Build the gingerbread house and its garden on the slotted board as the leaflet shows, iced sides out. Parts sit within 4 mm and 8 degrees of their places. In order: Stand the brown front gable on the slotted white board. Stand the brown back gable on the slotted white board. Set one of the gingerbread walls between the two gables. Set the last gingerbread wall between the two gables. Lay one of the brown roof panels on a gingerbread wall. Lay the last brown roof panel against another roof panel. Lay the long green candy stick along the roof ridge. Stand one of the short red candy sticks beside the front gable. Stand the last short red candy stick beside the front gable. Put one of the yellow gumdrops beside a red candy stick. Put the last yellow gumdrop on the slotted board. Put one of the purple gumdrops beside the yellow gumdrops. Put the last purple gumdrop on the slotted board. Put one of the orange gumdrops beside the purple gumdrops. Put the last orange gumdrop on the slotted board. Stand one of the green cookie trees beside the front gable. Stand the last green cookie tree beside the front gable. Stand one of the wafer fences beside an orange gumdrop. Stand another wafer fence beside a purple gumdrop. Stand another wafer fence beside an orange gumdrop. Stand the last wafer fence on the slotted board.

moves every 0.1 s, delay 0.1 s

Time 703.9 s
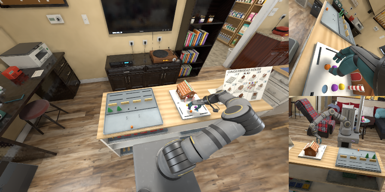C549 R597663355500600501406500535026t512520605i520559606m506559605e586580290

hold
R488495500t500499500i500501500m500501500
R476491498500503499500
R460487496501509497500m500501500
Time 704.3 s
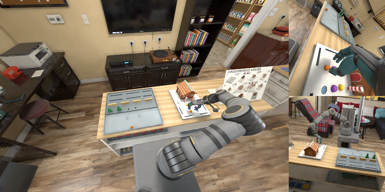C549 R595662355500600501406500535027t512520605i520559606m506559605e586580289

R448486494502517494500e471456476
R440488493503525489500e457448474
R436492492503530485500
R436496491501534481500
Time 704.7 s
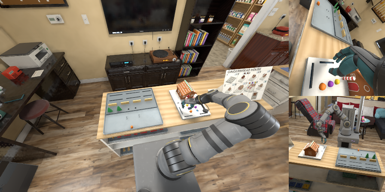C549 R580658354509600503415506552028t512519605i520560606m506560605e578567283

R439500489499535479500
R450501490498531481500
R461501492498526484500
R468500495498522488500
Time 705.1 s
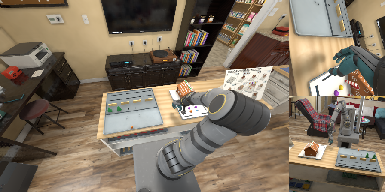C549 R562658351530595495442522578028t512519605i520560606m506560605e555552280

R470499497498520490500
R469498497498520492500
R468498496498522493500
R467498495498524494500
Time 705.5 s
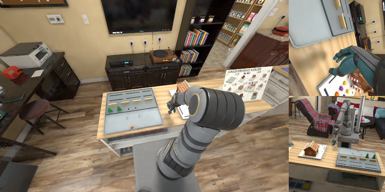C549 R553658349538591484464531588028t512519605i520560606m506560605e541549281

R465497493498528495500
R459497490499534496500
R455496487501539499500
R452497484504542502500
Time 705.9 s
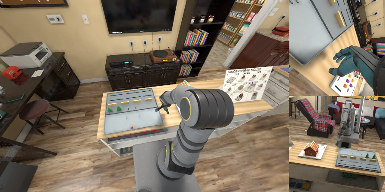C549 R541657345536589470494534594028t512519605i520560606m506560605e535549281

R451498483508543504500
R451499483512543505500
R451500482515542506500
R451501481518541506500
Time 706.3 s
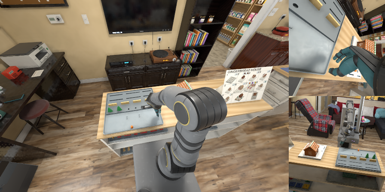C549 R523657339514593467541525588028t512519605i520560606m506560605e531549281

R450502480520539505500
R447502479521538503500
R443504477521537501500
R439506476519535499500
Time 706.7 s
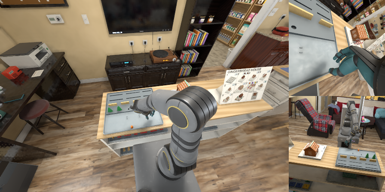C549 R508657334501599483570511571028t512519605i520560606m506560605e528550281

R436510476515530498500
R436514476510523499500
R443516478506515499500
R454515483
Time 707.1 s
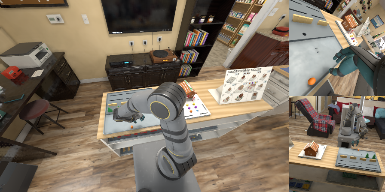C549 R488661327500600499588500547028t512519605i520560606m506560605e517555291

R468512488501504500500
hold
hold
hold
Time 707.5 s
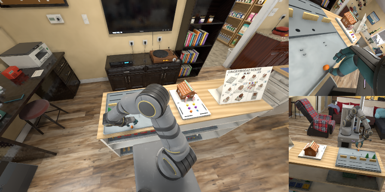C549 R478664323501600500591499542028t512519605i520560606m506560605e508561295

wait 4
R501499501
R502499501
hold
hold
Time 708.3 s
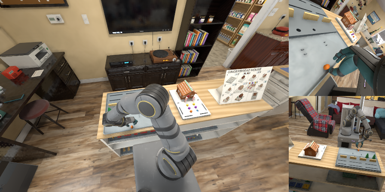C549 R478664323500600500591499542028t512519605i520560606m506560605e508561296

hold
R501507501
R501514501500500501500
R501520501
R502522501t500503500i500496500m500497500
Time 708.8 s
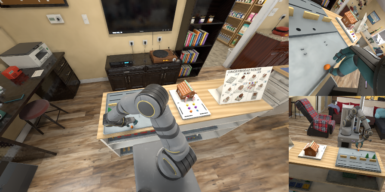C549 R478666323500600500591500542028t512519605i520560606m506560605e507562296

R502521501t500505500i500494500m500495500
R501518501t500505500i500494500
Rt500505500i500493500m500495500
R501506500t500504500i500493500m500495500
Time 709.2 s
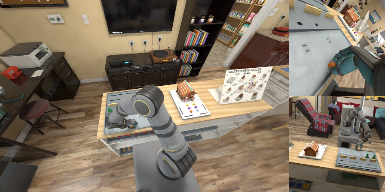C549 R478673323500600500591500542020t512523605i520555606m506556605e504565299

R501502500t500504500i499493500m500495500
Rt501500500i499498499m500495500
Rm500495500
Rt501506498i499495498m500499499
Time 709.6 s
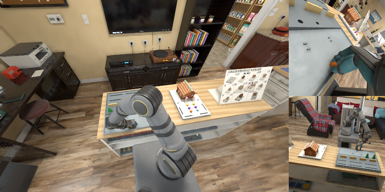C549 R478674323500600500591500542012t512525605i520549606m506551605e503566299

R501498501t501512496i499493498m500498498
R501495501t500513496
R501490501t500511497m499497498
R501486500i499493498m499496498
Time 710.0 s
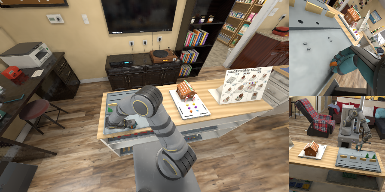C549 R478674323500600500591500542011t512527604i520549606m506550605e504566299

R500485500t502510498
R500486500
R500490501
R501494501
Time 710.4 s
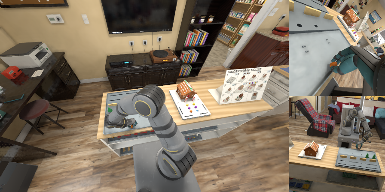C549 R478670323500600500591500542010t512527604i521548606m505550605e505563297

hold
hold
hold
R510495503
R522490506
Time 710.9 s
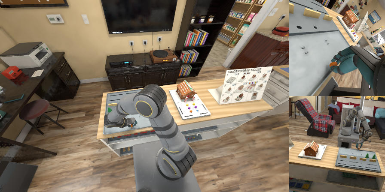C549 R478668323500600500591500542010t512527605i521548606m505550605e506563297

R540483511499502499500
R555478515497504497500
R567475519494506495500t502512496i498492497
R574474521491507493500t502513496m500495498
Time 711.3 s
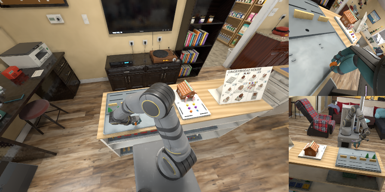C549 R488664326500600500591500541010t512527605i521548606m505550605e512558294

R577478521487509491500t502514495i498491497m500494498
R578483521485510490500
R579489522485512489500
R580493523486513490500i497491497
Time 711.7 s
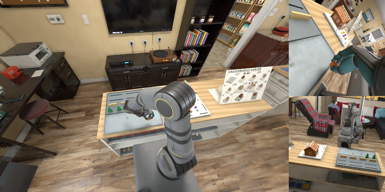C549 R514656333509598485595496531010t512527604i521548606m505550605e523553291

R582496523489513491500
R584497522494513492500
R585498521501513494500
R585499521507512495500
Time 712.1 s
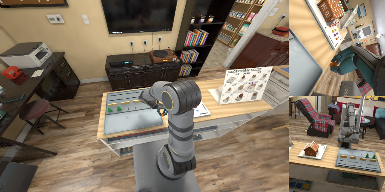C549 R537655339515595473598491520010t512527604i521548606m505550605e527555295

R584500520513511495500
R582501519517509495500e521501504
R581502518520508495500
R581504518521507495500
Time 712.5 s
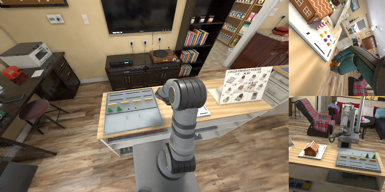C549 R567655346517597482599484504010t512527604i521548606m505550605e535555298

R581507519519506495500
R580511519516505495500
R576516519511503496500
R570520518507502497500t504514496
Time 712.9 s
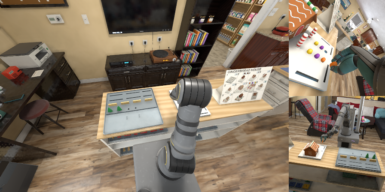C549 R589657352520598498598480494010t512527604i521548606m505550605e539558302

R557519516
R542516512
R525510508
hold
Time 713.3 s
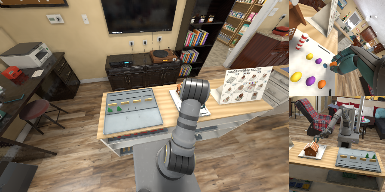C549 R609663357523597503597478491010t513527604i521549606m505550605e545565310

hold
hold
hold
hold
